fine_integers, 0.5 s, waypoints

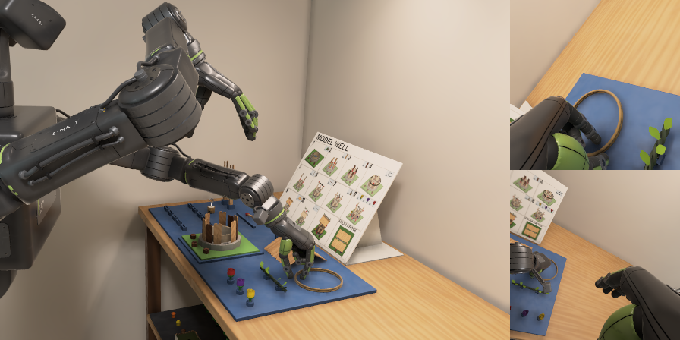R 427 8 392, 0 0 -100, 100 0 0, 96, tips 15 -12 123, 21 106 124, 4 106 125, -13 107 122, -28 104 102. L 631 134 25, 1 0 -100, -97 24 -1, 4, tips 15 -34 125, 15 -62 127, 6 -44 74, -10 -40 66, -21 -39 60. Base. Camera 330 -1023 601, 16 95 -26, 99 -15 4
42666,805,39239,-22213,-22214,33,9600,1499,-1195,12310,2110,10564,12424,397,10618,12530,-1253,10668,12163,-2814,10436,10223,63084,13423,2472,-19314,24707,-89,443,1536,-3359,12451,1509,-6247,12653,631,-4358,7443,-961,-3992,6615,-2132,-3889,5952,0,0,0

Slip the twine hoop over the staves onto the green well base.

42657,880,39306,-22172,-22170,-14,9600,1492,-1193,12310,2110,10563,12425,393,10617,12531,-1256,10667,12163,-2816,10435,10224,62919,13507,2300,-19328,24725,-22,0,1546,-4527,12137,1775,-4667,12196,631,-4357,7143,-961,-3992,6315,-2032,-3889,5652,5,-80,-2
